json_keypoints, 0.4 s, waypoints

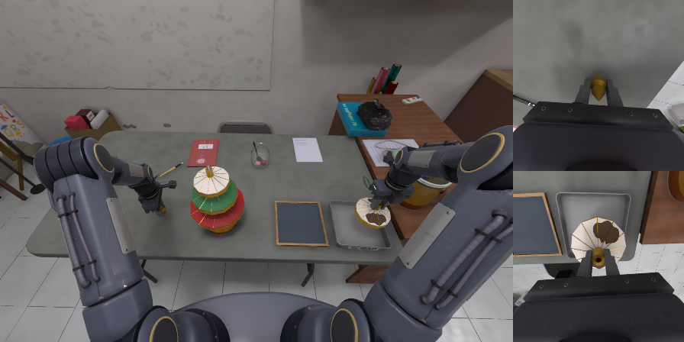R 433 -438 175, -1 0 -100, 0 -100 0, 21. L 511 377 50, 0 0 -100, -99 -15 0, 27. Base. Camera 52 -2 802, 66 -2 -75, -3 -100 0
{"right": {"points": [433.8, -438.2, 294.9, 433.2, -417.9, 174.9, 433.2, -458.6, 174.9]}, "left": {"points": [511.4, 377.3, 170.4, 487.5, 373.5, 50.5, 534.3, 380.8, 50.3]}, "base": [0.0, 0.0, 0.000]}

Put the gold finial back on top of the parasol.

{"right": {"points": [433.5, -438.5, 295.0, 433.0, -428.5, 175.0, 433.0, -448.5, 175.0]}, "left": {"points": [512.0, 358.9, 321.4, 491.2, 350.6, 201.5, 531.1, 367.4, 201.2]}, "base": [0.1, 0.1, 0.000]}
